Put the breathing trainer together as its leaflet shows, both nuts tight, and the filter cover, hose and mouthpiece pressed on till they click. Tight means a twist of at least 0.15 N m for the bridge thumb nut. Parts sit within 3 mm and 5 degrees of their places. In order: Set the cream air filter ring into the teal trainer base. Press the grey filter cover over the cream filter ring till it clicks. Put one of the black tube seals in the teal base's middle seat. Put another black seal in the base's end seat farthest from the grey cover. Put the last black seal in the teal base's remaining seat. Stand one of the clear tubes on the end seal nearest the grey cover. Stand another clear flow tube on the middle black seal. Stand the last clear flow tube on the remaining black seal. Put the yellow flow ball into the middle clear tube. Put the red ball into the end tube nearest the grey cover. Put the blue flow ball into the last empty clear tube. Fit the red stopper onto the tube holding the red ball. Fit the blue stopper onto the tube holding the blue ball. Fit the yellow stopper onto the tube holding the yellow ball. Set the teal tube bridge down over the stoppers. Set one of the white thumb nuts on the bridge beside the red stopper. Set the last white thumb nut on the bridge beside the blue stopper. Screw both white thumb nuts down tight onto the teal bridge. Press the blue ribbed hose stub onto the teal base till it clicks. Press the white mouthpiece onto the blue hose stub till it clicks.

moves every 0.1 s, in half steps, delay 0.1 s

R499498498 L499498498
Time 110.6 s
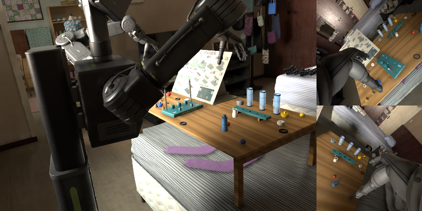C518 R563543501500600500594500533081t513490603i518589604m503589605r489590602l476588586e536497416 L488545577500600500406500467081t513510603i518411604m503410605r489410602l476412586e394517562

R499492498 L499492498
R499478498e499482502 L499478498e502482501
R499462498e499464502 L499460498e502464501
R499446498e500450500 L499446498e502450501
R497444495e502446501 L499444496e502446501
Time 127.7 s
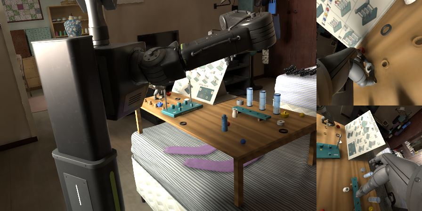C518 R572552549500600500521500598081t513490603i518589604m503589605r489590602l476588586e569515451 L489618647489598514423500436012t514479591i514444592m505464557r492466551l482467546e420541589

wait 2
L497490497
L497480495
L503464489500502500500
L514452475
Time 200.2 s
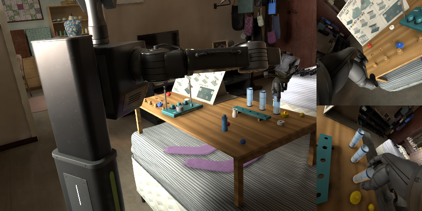C518 R625598541500600499519501598045t513511604i520569606m505568605r492534555l482533550e571536468 L454585623500600500422500438024t513486590i513436591m505463562r492466556l482467550e368523580

Rt500504500i500495500m500495500
Rt500504500i500494500m501495500
Rt500504500i500494500m501495500
Rt500504500i500494500m500495500
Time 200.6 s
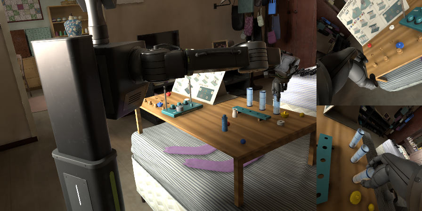C518 R625598541500600499519501598033t513516604i520562606m505561605r492534555l482533550e571536468 L454585623500600500422500438024t513486590i513436591m505463562r492466556l482467550e368523580

Rt500504500i500494500m500495500
Rt500504500i500494500m500495500
Rt500501500i500498500m500499500
Rt500509498i499496498m500497498r500500499l500500499
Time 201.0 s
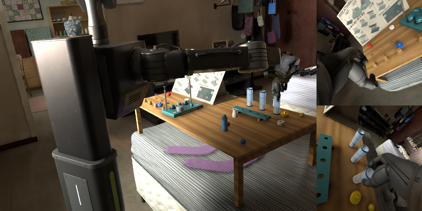C518 R625598541500600499519501598025t513519605i520556606m506557606r492534555l482533550e571536468 L454585623500600500422500438024t513486590i513436591m505463562r492466556l482467550e368523580

Rt501518495i499492497m499493497r500500497l500500498
Rt502522493i499490496m499491496l501500498
Rr500500498l501500498
R497492497i498489497m500490497r500500498l501500498
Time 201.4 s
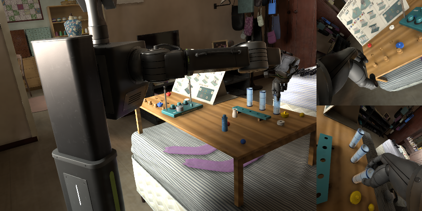C518 R625598541500600499519501598022t513521604i520555605m505556605r492534553l482533549e571536468 L454585623500600500422500438024t513486590i513436591m505463562r492466556l482467550e368523580

R497484497r500500498
R496466499i498488497m500490496r500500498l500500498
R496446499e502472494
R477434506r500500498l500500498e500460485
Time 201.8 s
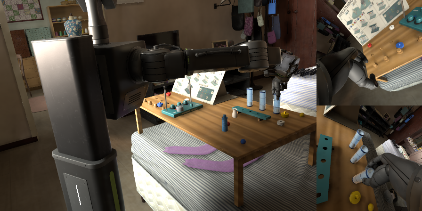C518 R625596541500600499519501598022t513521604i520555606m505556605r492533551l483533546e572535467 L454585623500600500422500438024t513486590i513436591m505463562r492466556l482467550e368523580

R447436515500498500500e502454473
R413448526e501458463
R385462534500496500500r500501499l500501499e499460462
R364476540e498462472
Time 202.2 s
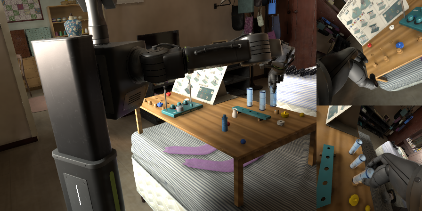C518 R621588543500600499519500598022t513521604i520555606m505556605r492533549l482533545e572529463 L454585623500600500422500438024t513486590i513436591m505463562r492466556l482467550e368523580

R354484546e497464489
R348488546501496502500e497472497
R348490548501496502500t502521494r499501499l500501499e498482508
R348492546e497482518
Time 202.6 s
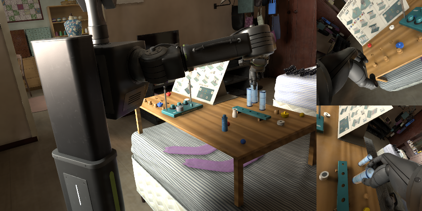C518 R599584550501600499517500598021t513521604i520555606m505556605r492534548l482534544e571523459 L454585623500600500422500438024t513486590i513436591m505463562r492466556l482467550e368523580

R348492546499496502500
R348492546500494500500
R348490548
R348490548e487472563
